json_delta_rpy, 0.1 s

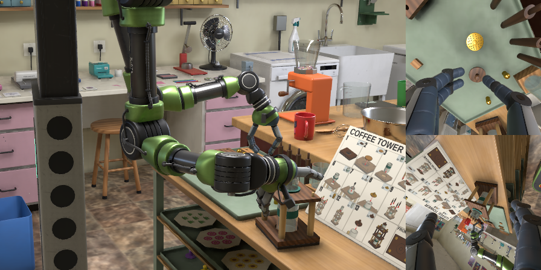R 379 -442 226, 57 54 -62, -81 22 -55, 126, tips 0 -75 146, 12 74 147, -12 74 147. L 569 168 132, -1 -1 -100, 84 -54 0, 32, tips 0 25 146, 12 -24 146, -12 -24 147. Base. Camera -198 -1606 725, 28 92 -27, 96 -29 2

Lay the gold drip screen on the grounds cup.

{"right": {"position": {"x": 0.0, "y": 0.4, "z": 0.2}}, "left": {"position": {"x": 6.3, "y": 10.6, "z": -11.7}, "rotation": {"roll": 0.2, "pitch": -0.4, "yaw": 1.8}, "grip": 0.26}}
